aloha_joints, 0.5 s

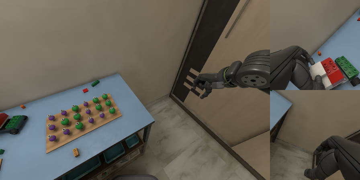R joints 87 81 -72 133 75 -75 44, 432 -269 205, 0 -1 -100, 99 17 -1, 26, tips 13 13 105, 13 66 105, 5 37 62, -8 33 56, -18 33 50. L joints 91 94 -99 52 129 -66 -36, 367 683 109, -2 -32 -95, -99 -16 7, 17, tips 14 -17 91, 14 -57 92, 5 -37 56, -8 -35 50, -18 -34 45. Torso joints 633. Base. Head 0 46. Camera 132 1 525, 70 0 -72, 0 -100 0
[1.585, 1.645, -1.721, 0.912, 2.243, -1.152, -0.623, 0.21, 0.014, -0.017, 0.091, 0.014, -0.057, 0.092, 0.005, -0.037, 0.056, -0.008, -0.035, 0.050, -0.018, -0.034, 0.045, 1.525, 1.415, -1.254, 2.327, 1.311, -1.305, 0.771, 0.32, 0.013, 0.013, 0.105, 0.013, 0.066, 0.105, 0.005, 0.037, 0.062, -0.008, 0.033, 0.056, -0.018, 0.033, 0.050, 0.633, 0.000, 0.000, 0.000, -0.001, 0.799]

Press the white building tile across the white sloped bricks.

[1.556, 1.605, -1.749, 0.844, 2.294, -1.173, -0.641, 0.18, 0.014, -0.018, 0.090, 0.015, -0.055, 0.091, 0.005, -0.037, 0.057, -0.009, -0.035, 0.049, -0.017, -0.034, 0.046, 1.525, 1.415, -1.253, 2.328, 1.311, -1.305, 0.771, 0.32, 0.013, 0.013, 0.105, 0.013, 0.065, 0.105, 0.005, 0.037, 0.062, -0.008, 0.033, 0.055, -0.018, 0.033, 0.050, 0.633, 0.000, 0.000, 0.000, -0.002, 0.799]
